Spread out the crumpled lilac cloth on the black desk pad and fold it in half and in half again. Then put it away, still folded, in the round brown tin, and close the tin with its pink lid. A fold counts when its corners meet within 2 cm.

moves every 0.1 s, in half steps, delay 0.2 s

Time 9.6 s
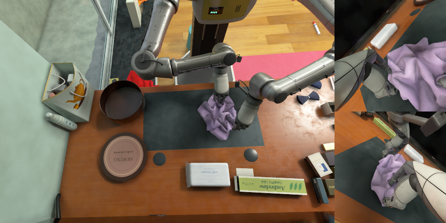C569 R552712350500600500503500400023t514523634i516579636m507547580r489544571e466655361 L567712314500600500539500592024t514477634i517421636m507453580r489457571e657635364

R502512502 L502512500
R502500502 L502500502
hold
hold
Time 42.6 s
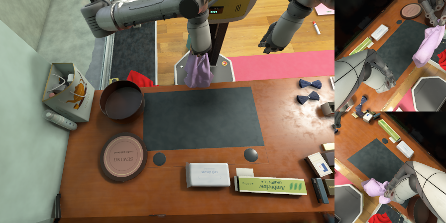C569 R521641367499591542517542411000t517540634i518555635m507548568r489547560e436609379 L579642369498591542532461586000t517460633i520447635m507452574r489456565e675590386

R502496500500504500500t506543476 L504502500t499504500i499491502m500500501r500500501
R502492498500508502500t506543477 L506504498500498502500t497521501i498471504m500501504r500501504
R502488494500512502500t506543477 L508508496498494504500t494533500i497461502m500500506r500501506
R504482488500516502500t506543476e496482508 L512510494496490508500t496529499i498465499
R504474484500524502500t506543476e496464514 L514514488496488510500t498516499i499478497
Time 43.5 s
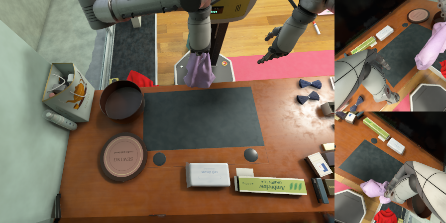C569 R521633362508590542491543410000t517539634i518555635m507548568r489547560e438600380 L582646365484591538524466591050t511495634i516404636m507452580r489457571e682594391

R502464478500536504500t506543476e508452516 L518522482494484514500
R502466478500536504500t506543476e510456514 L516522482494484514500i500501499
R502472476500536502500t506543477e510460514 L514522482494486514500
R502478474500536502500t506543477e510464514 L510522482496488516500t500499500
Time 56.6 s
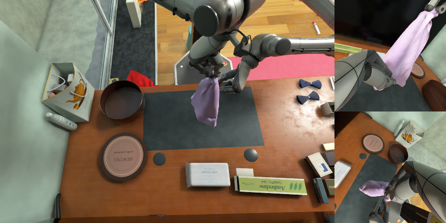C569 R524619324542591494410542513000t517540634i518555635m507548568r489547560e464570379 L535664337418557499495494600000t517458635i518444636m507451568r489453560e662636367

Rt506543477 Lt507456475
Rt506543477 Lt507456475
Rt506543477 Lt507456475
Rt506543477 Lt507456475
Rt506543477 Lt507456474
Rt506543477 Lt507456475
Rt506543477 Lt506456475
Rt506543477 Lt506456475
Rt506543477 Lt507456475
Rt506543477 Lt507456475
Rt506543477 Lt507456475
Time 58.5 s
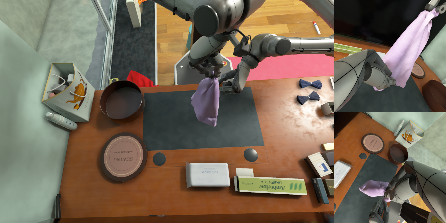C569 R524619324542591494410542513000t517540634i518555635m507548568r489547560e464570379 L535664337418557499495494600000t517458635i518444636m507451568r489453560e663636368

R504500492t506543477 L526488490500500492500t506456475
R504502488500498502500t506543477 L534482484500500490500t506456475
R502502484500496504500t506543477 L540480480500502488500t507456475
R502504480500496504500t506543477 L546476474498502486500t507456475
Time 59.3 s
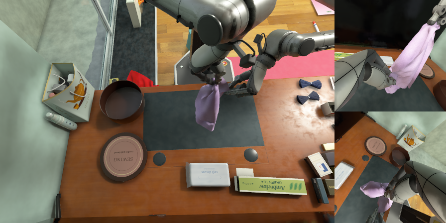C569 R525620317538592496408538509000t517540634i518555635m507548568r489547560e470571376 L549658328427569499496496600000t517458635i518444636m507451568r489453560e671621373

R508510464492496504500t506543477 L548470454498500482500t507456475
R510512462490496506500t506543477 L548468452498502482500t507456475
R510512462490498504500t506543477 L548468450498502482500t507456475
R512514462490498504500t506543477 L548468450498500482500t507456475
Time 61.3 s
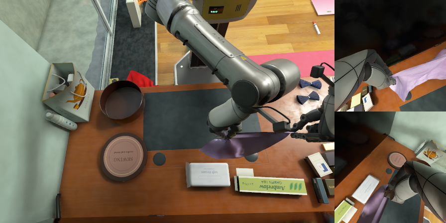C569 R533638281527595481404525492000t517540634i518555635m507548568r489547560e494584362 L585638282474597499497500600000t517458635i518443636m507451568r489453560e660604369

Rt506542477 Lt506456475
Rt506542477 Lt506456475
Rt506542477 Lt506456475
Rt506542477 Lt506456475
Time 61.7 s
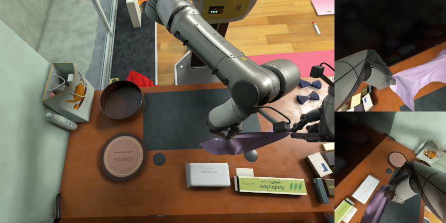C569 R533638281527595481404525492000t517540634i518555635m507548568r489547560e494584362 L585638282474597499496500600000t517458635i518443636m507451568r489453560e660604369

Rt506542477 Lt506456475
Rt506542477 Lt506456475
Rt506542477 Lt507456475
Rt506542477 Lt506456475
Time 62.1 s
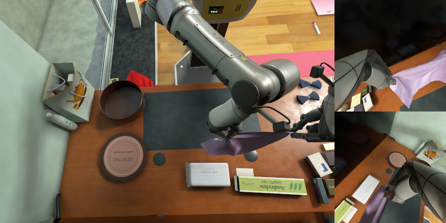C569 R533638281527594481404525492000t517540634i518555635m507548568r489547560e494584362 L585638282474597499496500600000t517458635i518444636m507451568r489453560e660604369

Rt506542477 Lt506456475
Rt506542477 Lt506456475
Rt506542477 Lt506456475
Rt506542477 Lt506456475
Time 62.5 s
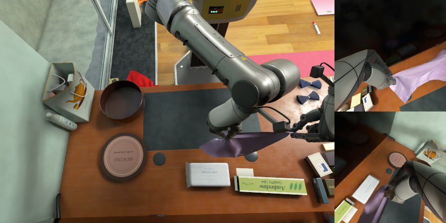C569 R533638281527594481404525492000t517540634i518555635m507548568r489547560e494584362 L585638282474597499496500600000t517458635i518444636m507451568r489453560e660604369

Rt506542477 Lt506456475
Rt506542477 Lt506456475
Rt506542477 Lt506456475
Rt506542477 Lt506456475
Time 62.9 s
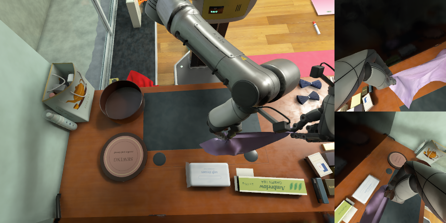C569 R533638281527594481404525492000t517540634i518555635m507548568r489547560e494584362 L585638282474597499496500600000t517458635i518444636m507451568r489453560e660604369

Rt506542477 Lt506456475
Rt506542477 Lt506456475
Rt506542477 Lt506456475
Rt506542477 Lt506456475
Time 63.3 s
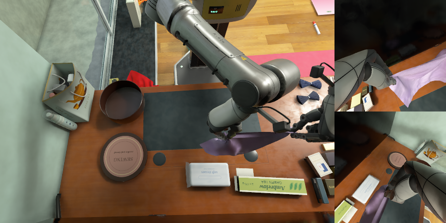C569 R533638281527594481404525492000t517540634i518555635m507548568r489547560e494584362 L585638282474597499496500600000t517458635i518444636m507451568r489453560e660604369

Rt506542477 Lt506456475
Rt506542477 Lt506456475
Rt506542477 Lt506456475
Rt506542477 Lt506456475
Rt506542477 Lt506456475
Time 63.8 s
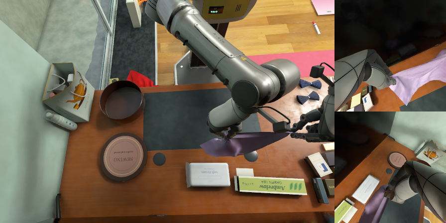C569 R533638281527594481404525492000t517540634i518555635m507548568r489547560e494584362 L585638282474597499496500600000t517458635i518444636m507451568r489453560e660604369

Rt506542477 Lt506456475
Rt506542477 Lt506456475
Rt506542477 Lt506456475
Rt506542477 Lt506456475
Rt506542477 Lt506456475
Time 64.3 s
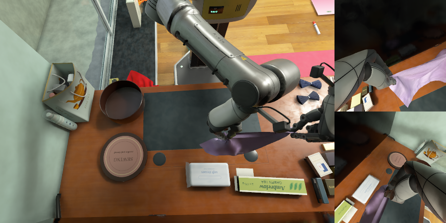C569 R533638281527594481404525492000t517540634i518555635m507548568r489547560e494584362 L585638282474597499496500600000t517458635i518444636m507451568r489453560e660604369

Rt506542477 Lt506456475
Rt506542477 Lt506456475
Rt506542477 Lt506456475
Rt506542477 Lt506456475
Rt506542477 Lt506456475
Rt506542477 Lt506456475
Rt506542477 Lt506456475
Rt506542477 Lt506456475
Rt506542477 Lt506456475
Rt506542477 Lt506456475
Rt506542477 Lt506456475
Rt506542477 Lt506456475
Rt506542477 Lt506456475
Rt506542477 Lt506456475
Rt506542477 Lt506456475
Rt506542477 Lt506456475
Rt506542477 Lt506456475
Rt506542477 Lt506456475
Rt506542477 Lt506456475
Rt506542477 Lt506456475
R502502502t506542477 L502502500t506456475
R502506498t506542477 L502508498t506456475
R502514492t506542477 L502516494t506456475
R502524488t506542477 L504522488t506456475
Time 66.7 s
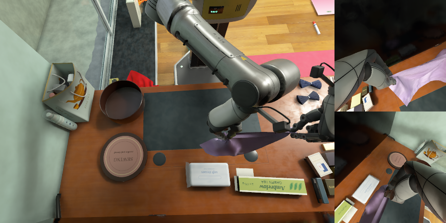C569 R533638280527594481404525492000t517540634i518555635m507548568r489547560e494585362 L585639282474597499496500600000t517458635i518444636m507451568r489453560e660604369

R504528488t506542477 L504528486t506456475
R502528490t506542477 L502530488t506456475
R502528504t506542477 L502528502t506456475
R502526520t506542477e484502502 L502526522t506456475
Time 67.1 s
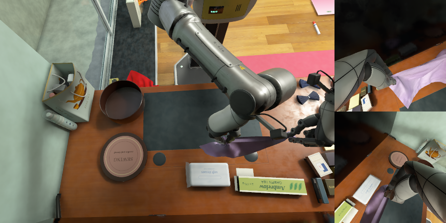C569 R534643278527595481404525492000t517540634i518555635m507548568r489547560e496588360 L585643279474597499497500600000t517458635i518444636m507451568r489453560e659606368

R500520538502500500500t506542477 L502522540t506456475e516500510
R498516554t506542477 L502518554t506456475
R500522562504500502500t506542477 L498522562t506456475
R500530564506500502500t506542477 L498530566t506456475
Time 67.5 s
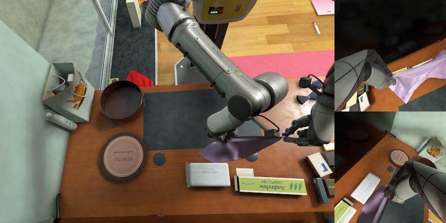C569 R533649281527595481404525492000t517540634i518555635m507548568r489547560e493588361 L585649282474597499496500600000t517458635i518444636m507451568r489453560e662608369

R500540566508500504500t506542477 L500542566t506456475
R500552570508500506500t506542477i510458473 L500554570t506456475
R500560572508500508500t506542477 L500560572t506456475
R500564574510502508500t506542477 L500564574t506456475
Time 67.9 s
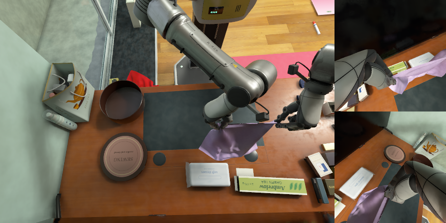C569 R533655295525595484403524493000t517540634i518555635m507548568r489547560e485586363 L584656296474596498496501600000t517458635i518444636m507451568r489453560e669608374

R500566574510502508500t506542477 L500568574t506456475
R500570572510500508500t506542477 L500568574t506456475
R500568572510500510500t506542477e502520490 L498570574t506456475
R500568574510502510500t506542477e508520490 L498568574t506456475
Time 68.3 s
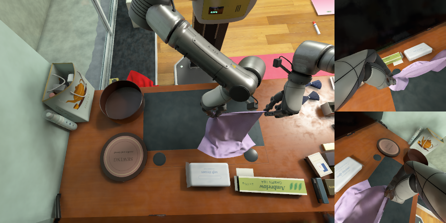C569 R532669311520597489402519495000t517540634i518555636m507548568r489547560e482588362 L584670312474596498496501600000t517458635i518444636m507451568r489453560e676611378

R502568574508502508500t506542477 L500568574t506456475
R500568572508500508500t506542477 L500568574t506456475
R500564570508500508500t506542477 L498566572t506456475
R500562566508500508500t506542477 L498562568t506456475
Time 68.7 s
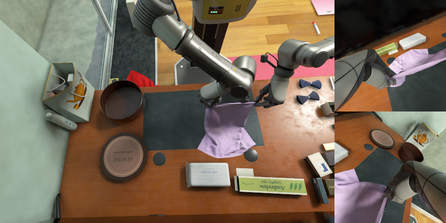C569 R532685327514599495401513496000t517540634i518555636m507548568r489547560e484592360 L584685328474596498496501600000t517458635i518444636m507451568r489453560e679617379

R502556562506500510500t506542477 L500558562500502502500t506456475
R502552556502500510500t506542477 L500552556500502504500t506456475
R502548552500500508500t506542477 L502548552502500504500t506456475
R500546550502500508500t506542477 L500546550502500504500t506456475
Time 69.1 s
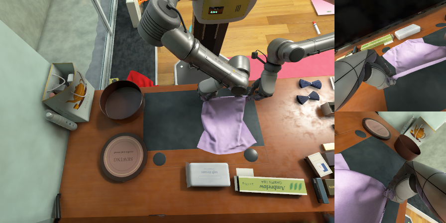C569 R532700343506600500400506497000t517540634i518555636m507548568r489547560e489600356 L583700344472596499497501600000t517458635i518444636m507451568r489453560e681628380

R500540544502502508500t506542477 L500542544500500504500t506456475
R502534536500500506500t506542477 L500536536t506456475
R502526524t506542477e512514496 L500526526500500502500t506456475e494522496
R500516516t506542477 L502518516t506456475e494512496
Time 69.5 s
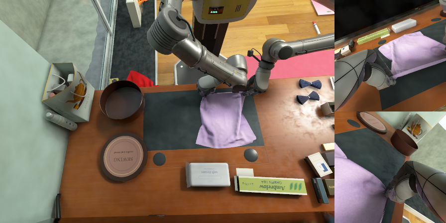C569 R531709352501600500400501497000t517540634i518555636m507548568r489547560e493605355 L583709353470595499497500600000t517458635i518444636m507451568r489453560e682635381

R500506508t506542477 L502510508t506456475e494508496
R502502504t506542477 Lt506456475e492502494
Rt506542477 Lt506456475
Rt506542477 Lt506456475
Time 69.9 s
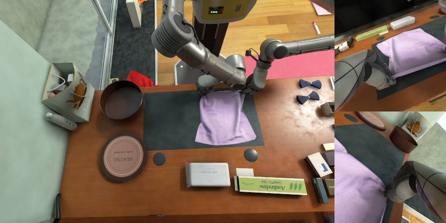C569 R531713355500600500400500496000t517540634i518555636m507548568r489547560e496608354 L583713357469595499497500600000t517458635i518444636m507451568r489453560e681638381

Rt506542477 Lt506456475
Rt506542477 Lt506456475
Rt506542477 Lt506456475
Rt506542477 Lt506456475
Rt505541478i509459474 Lt506457476i509542474
Rt503528487i506473485m500499503r500498503 Lt503471485i505528485m500501503r500501503
Rt499504497i500501498m500498508r500499505 Lt500497496i501501497m500502508r500503507
Rt498488500i498518500m500499507r500497509 Lt498514499i498481500m500499509r500502506
Rt497485500i498520499m500500505r500499506 Lt498517500i498481500m500500507r500501506
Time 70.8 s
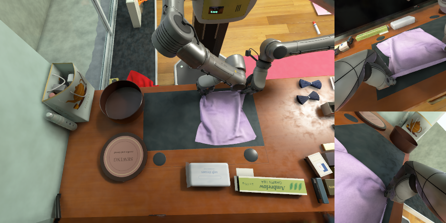C569 R531713355500600500400500497000t517540634i518555636m507548569r489546561e496608354 L583713357469595499497500600000t517458635i518444636m507452568r489454561e681638381

Rt498485501i499518500m500500502r500499505 Lt497516501i498483500m500500502r500501505
Rt499495500i500506500m500500502 Lt499506501i499495500m500500502
Ri500500501m500500502 Li499500500m500500502
Rm500500502 Lt500499500i500502500
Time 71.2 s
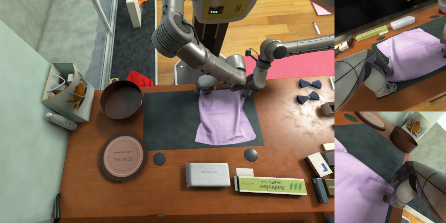C569 R531713355500600500400500497018t515527634i516575635m507547577r489544569e496608354 L583713357469595499497500600018t515473634i516425635m507452578r489456570e681638381

Rt500501500i500498500m500500503
L502498502
R502494502 L502494502m500500501
R502486502 L502488502
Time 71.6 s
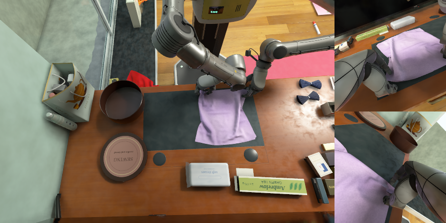C569 R531713355500600500400500497018t515526634i517575635m507546580r489544571e496608354 L583713357469595499497500600019t515474634i516425635m507453580r489457571e681638381

R500474500 L502474502
R500464500500498500500t500497500i500503500 L502462500t500503500i500497500
R498458496500492500500t499493500i500506500 L504458496500502498500t499506500i500494500
R496458492500484500500t499492500i500508500 L504458492500504496500t499508500i500492500
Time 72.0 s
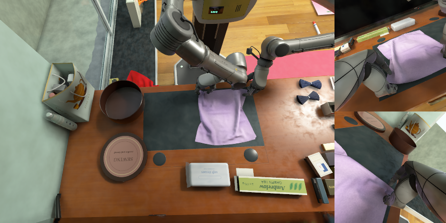C569 R531707355500600500400500496019t515526634i517576635m507547580r489544571e494604355 L583708357469595499497500600020t514474634i516425635m507453580r489457571e682634381

R492464486500474502500 L506466486500504494500
R488472480500468502500 L508472480500504492500
R486476478500464500500 L508476478500504492500
R486478478500462500500 L508478480500506492500
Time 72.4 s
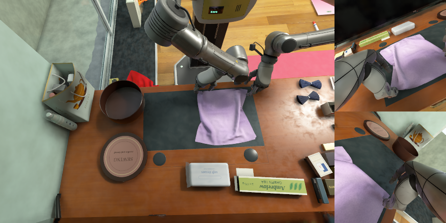C569 R529700352500600500402500478030t513519634i517583635m507547581r489544571e491596358 L584700353473596500500500600031t513482634i516417635m507453580r489457571e682627381

R486478480500464500500 L508478480498506492500
R488478478498464500500 L508478478498506492500
R488480476498462500500 L508480478500504492500
R488482476500462502500 L508482476500504492500
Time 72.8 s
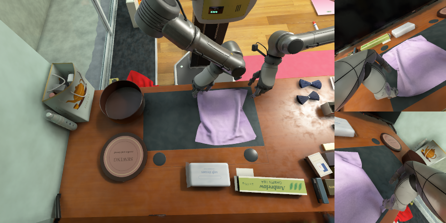C569 R526695347500600500411500455030t513518634i517584635m507547581r489544571e486592360 L585695349479598500503501600031t513482634i516417635m507453580r489457571e681622381

R488484478500464502500e466476518 L506486476500504494500
R490486476498464500500 L504488476500504494500
R492488474498464500500 L502490474498504494500
R492490474500464500500 L500490474498502494500
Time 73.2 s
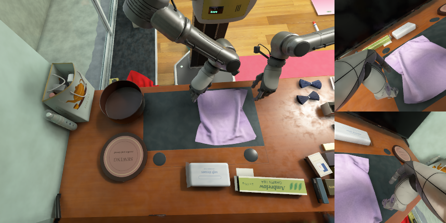C569 R523692341500600500428500431030t513518634i517584635m507547581r489544571e479586364 L587692343485599501506500600031t513482634i516417635m507453580r489457571e680618381

R492490474500462500500 L502490474500502494500
R492490474498462500500 L502490474500504494500
R492490474498464498500 L502492474498504494500
R492490474500464498500 L502492474498502494500
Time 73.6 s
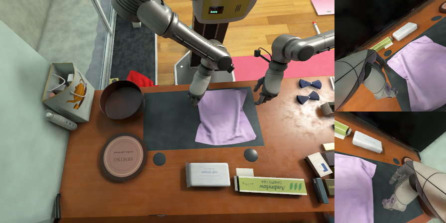C569 R521689335499600500450500413030t513518634i517584635m507547581r489544571e471583367 L587690337490599501509500600031t513482634i516417635m507453580r489457571e678616379

R492490474500464500500 L502490474498502494500
R490490474498464500500e458496524 L502490474498504494500
R492490474498462500500 L502490476500504494500
R492490476500464498500 L502490476500502494500
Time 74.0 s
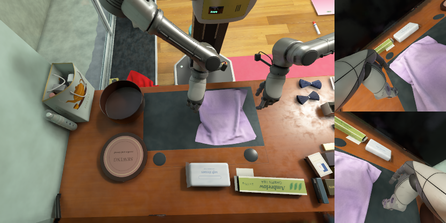C569 R519688329499600500476500403030t513518634i517584635m507547581r489544571e462583372 L587688331494600500511500599031t513482634i516417635m507453580r489457571e676614377

R492490476500466498500 L502492476498502496500
R494490478500470498500 L502492480498502496500
R496492484498480500500 L504494486e484492490
R498496492498488500500 L502496492500502498500
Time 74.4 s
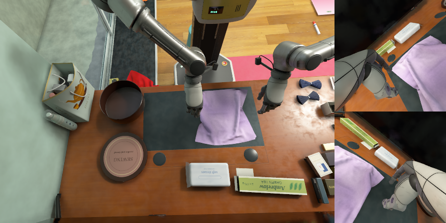C569 R516685323500600500506500400030t513518634i517584635m507547581r489544571e453582378 L587686325499600500514500599031t513482634i516417635m507453580r489457571e673613376

R500498498
hold
L502500502498500500500
hold
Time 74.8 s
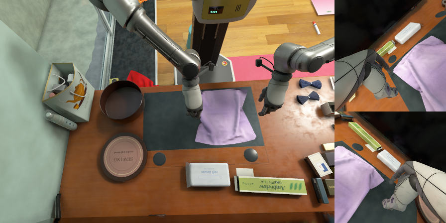C569 R516685321500600500512500401030t513518634i517584635m507547581r489544571e452582378 L587685323500600500514500599031t513482634i516417635m507453580r489457571e672612375

hold
R506510494500502500500 L500510494500496500500
R512522482500506500500 L498522482500490500500
R518538466500514500500 L496538464500484500500
